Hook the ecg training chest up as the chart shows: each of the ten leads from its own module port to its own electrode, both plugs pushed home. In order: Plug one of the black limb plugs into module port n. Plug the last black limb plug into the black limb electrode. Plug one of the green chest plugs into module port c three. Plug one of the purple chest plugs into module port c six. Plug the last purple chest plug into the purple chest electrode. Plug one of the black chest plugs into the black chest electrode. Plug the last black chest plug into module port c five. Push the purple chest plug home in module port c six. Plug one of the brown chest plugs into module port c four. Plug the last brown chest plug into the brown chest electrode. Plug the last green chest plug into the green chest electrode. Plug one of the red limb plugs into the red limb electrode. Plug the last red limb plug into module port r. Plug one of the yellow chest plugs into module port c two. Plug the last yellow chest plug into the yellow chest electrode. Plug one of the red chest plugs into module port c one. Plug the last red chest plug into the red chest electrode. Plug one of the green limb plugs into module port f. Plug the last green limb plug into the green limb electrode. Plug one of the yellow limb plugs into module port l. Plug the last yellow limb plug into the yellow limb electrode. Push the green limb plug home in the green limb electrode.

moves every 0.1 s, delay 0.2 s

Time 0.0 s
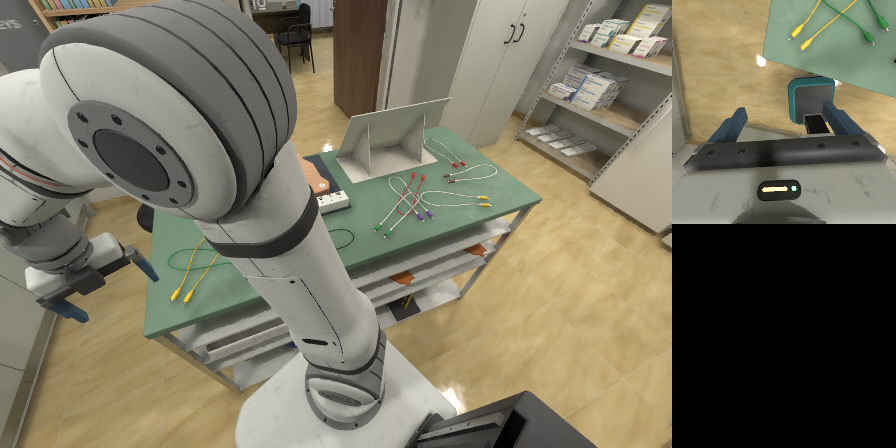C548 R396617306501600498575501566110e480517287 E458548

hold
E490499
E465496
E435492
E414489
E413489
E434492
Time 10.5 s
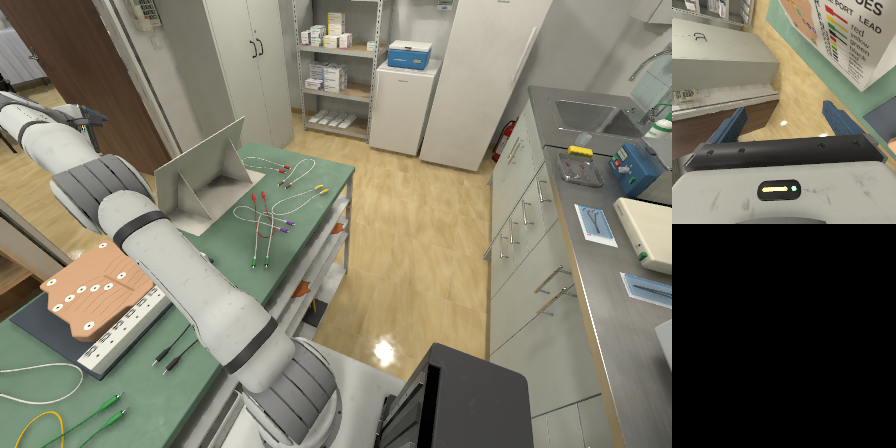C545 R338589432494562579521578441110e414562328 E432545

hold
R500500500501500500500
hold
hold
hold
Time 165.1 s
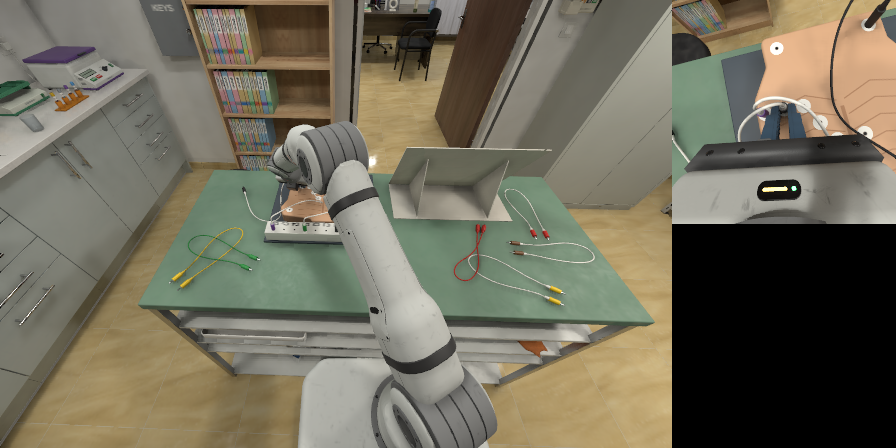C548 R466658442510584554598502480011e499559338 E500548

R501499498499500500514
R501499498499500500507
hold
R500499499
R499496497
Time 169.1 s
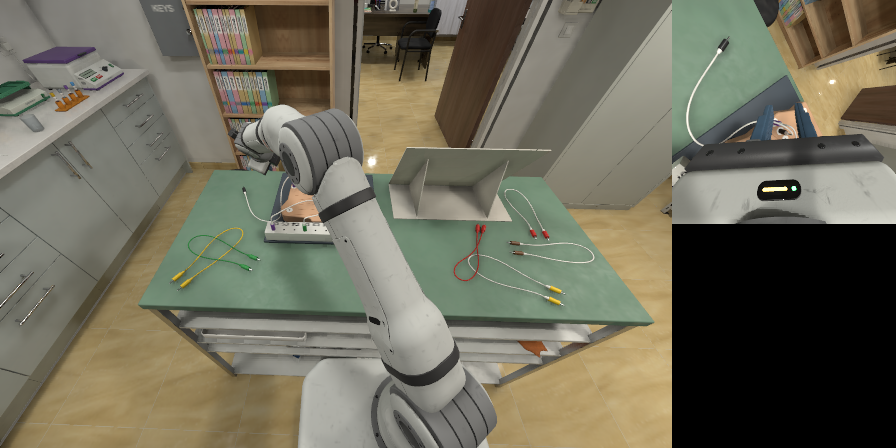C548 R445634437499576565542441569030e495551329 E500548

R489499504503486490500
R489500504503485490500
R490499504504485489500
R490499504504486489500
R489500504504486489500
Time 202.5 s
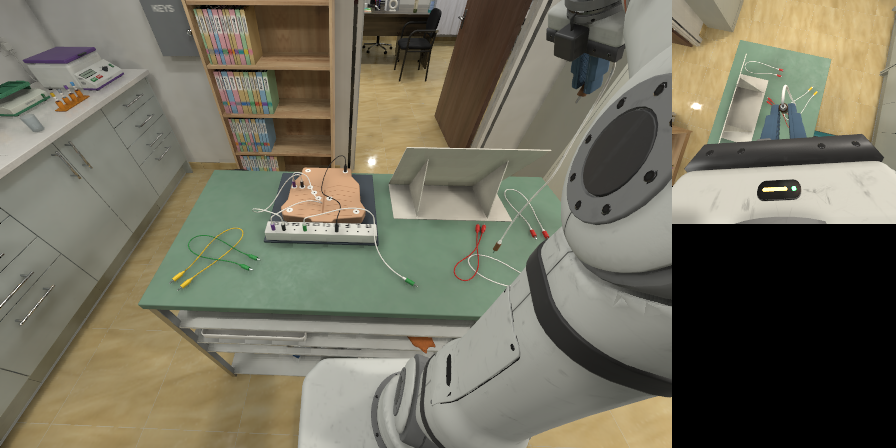C548 R600542365553583517528502404011e539514268 E500548

R457499489500498500500
R456499490500498501500
R456500491500498501500
R456500489500498501500
R456499487499498501500
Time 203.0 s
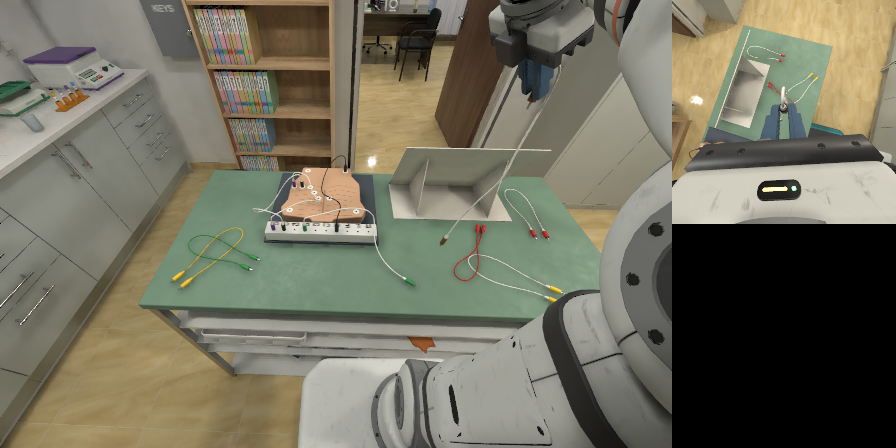C548 R576542359552583519532501405011e537514256 E500548

R457499488499498501500
R456499489500498501500
R455499489500498501500
R455499489500498501500
R457500490499498500500
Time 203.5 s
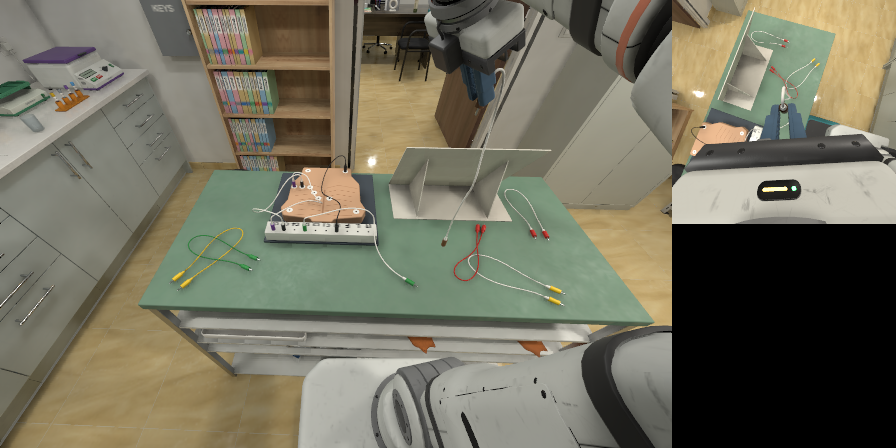C548 R552542353551583521535502406011e540515250 E500548

R461501491499498500500
R467501492
R475501493500499501500
R482501495
R490500498
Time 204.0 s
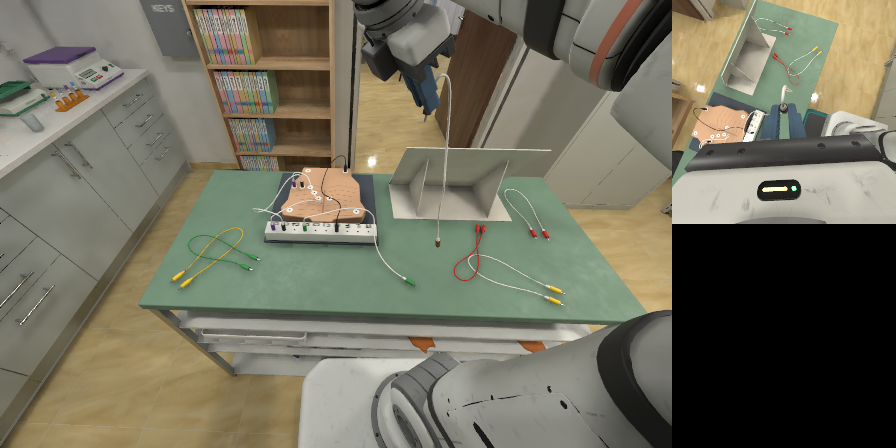C548 R532542347551583522538501408011e544515252 E500548

hold
R500500500
hold
hold
hold
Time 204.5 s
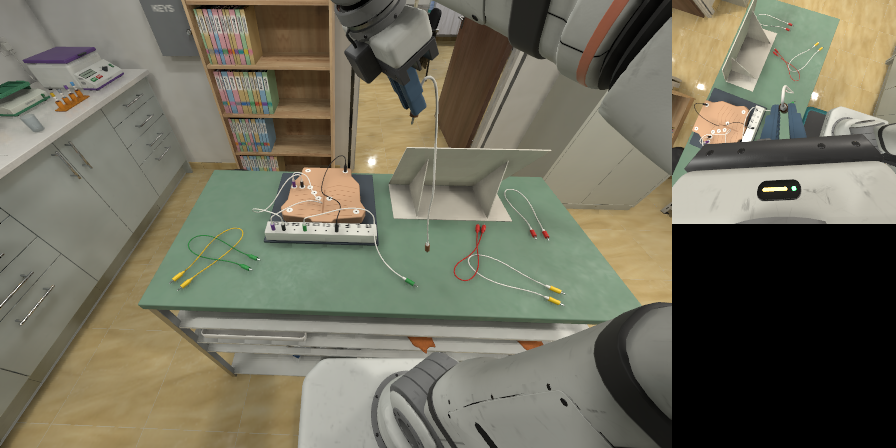C548 R528542347550583522539501408011e544515253 E500548

hold
hold
hold
hold
hold
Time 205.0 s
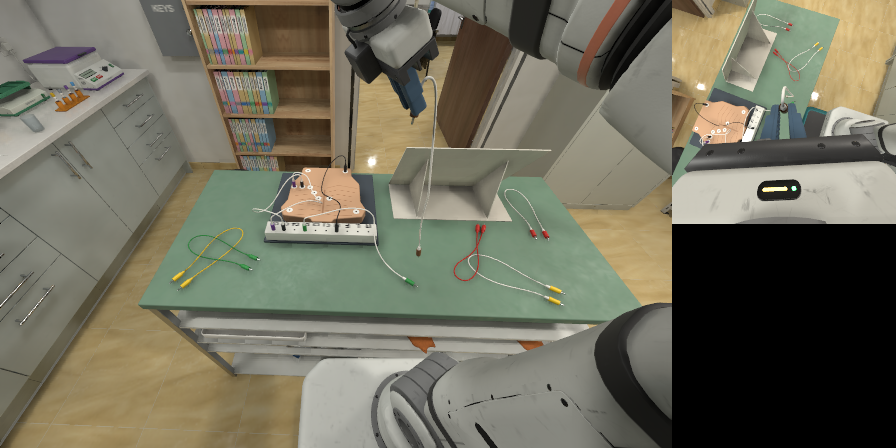C548 R528542347550583522539501408011e544515253 E500548

hold
hold
hold
hold
hold
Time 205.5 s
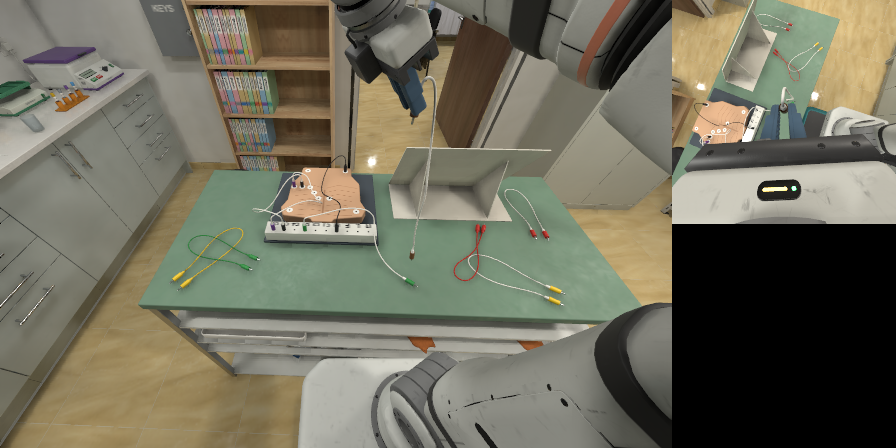C548 R528542347550583522539501408011e544515253 E500548

hold
hold
hold
hold
hold
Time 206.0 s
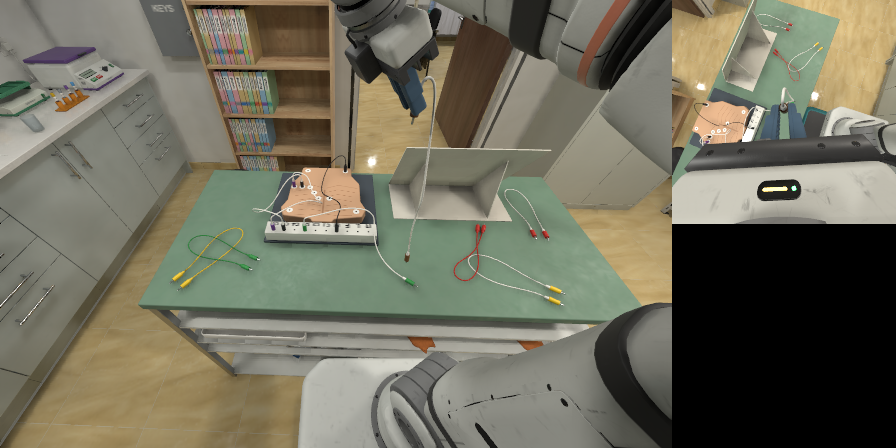C548 R528542347550583522539501408011e544515253 E500548

hold
hold
hold
hold
hold
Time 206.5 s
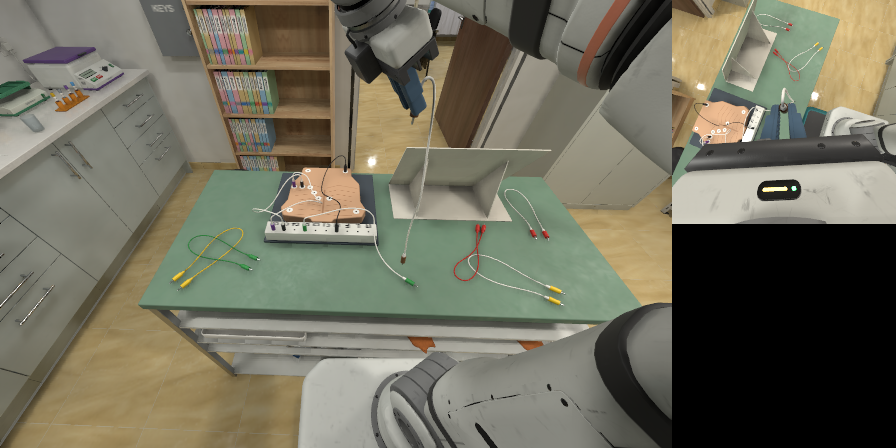C548 R528542347550583522539501408011e544515253 E500548

hold
hold
hold
hold
hold
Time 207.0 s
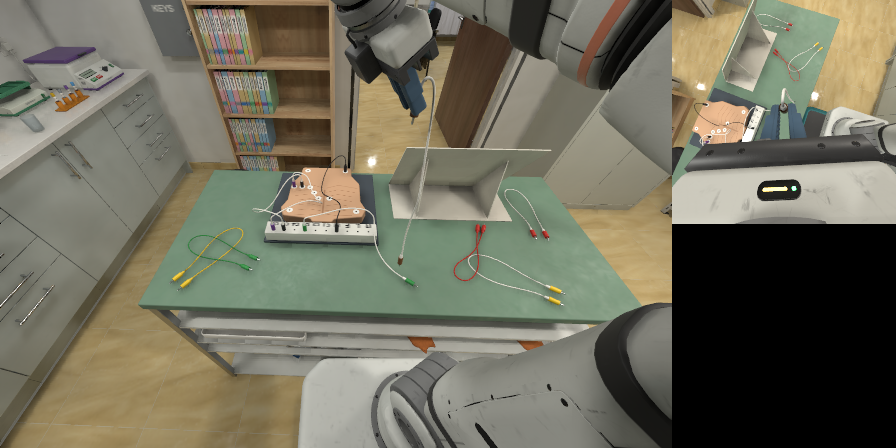C548 R528542347550583522539501408011e544515253 E500548

hold
hold
hold
hold
hold
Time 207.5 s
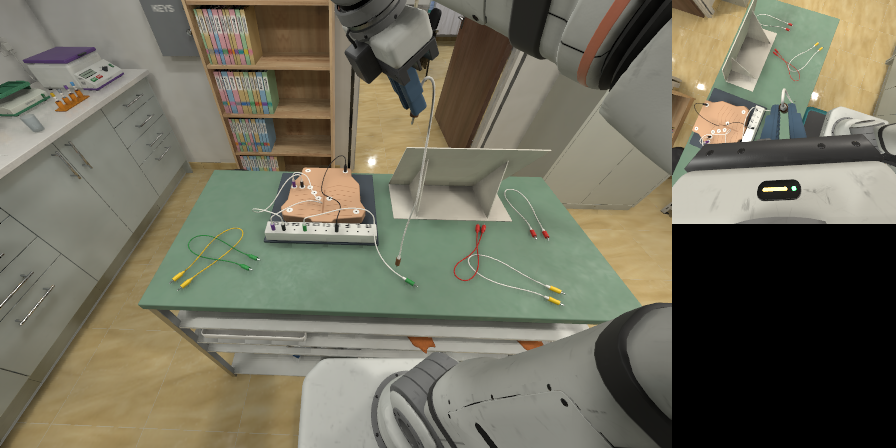C548 R528542347550583522539501408011e544515253 E500548

hold
hold
hold
hold
hold
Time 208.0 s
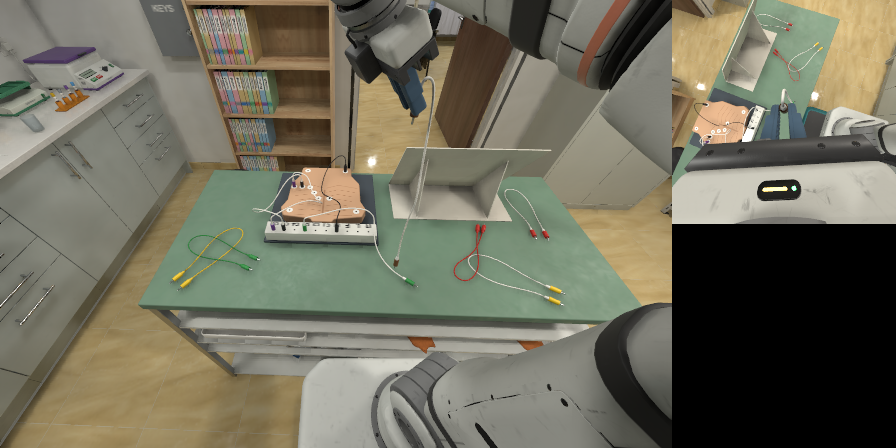C548 R528542347550583522539501408011e544515253 E500548

hold
hold
hold
hold
hold
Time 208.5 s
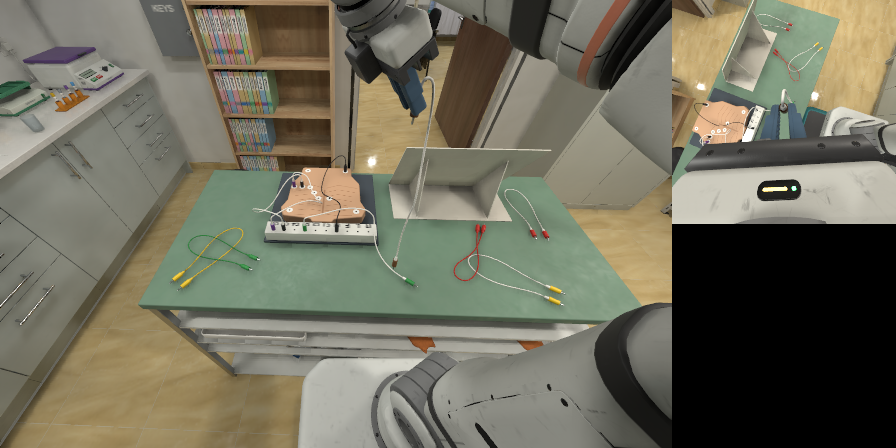C548 R528542347550583522539501408011e544515253 E500548

hold
hold
hold
hold
hold
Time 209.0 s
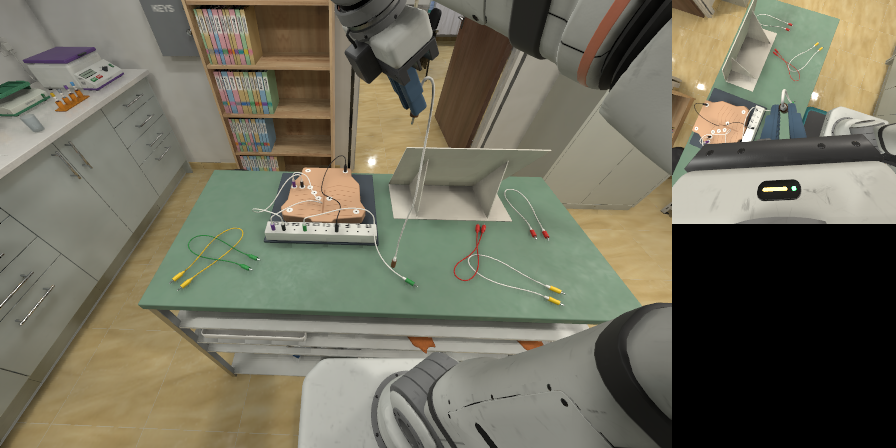C548 R528542347550583522539501408011e544515253 E500548

hold
hold
hold
hold
hold
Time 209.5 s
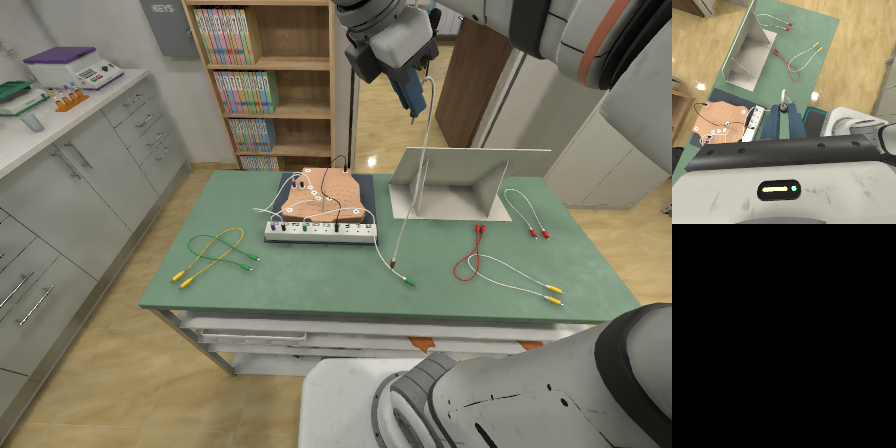C548 R528542347550583522539501408011e544515253 E500548

hold
hold
R496507500500499500500
R492515499500498500500
R487524497500496500500
R483529497500496500500
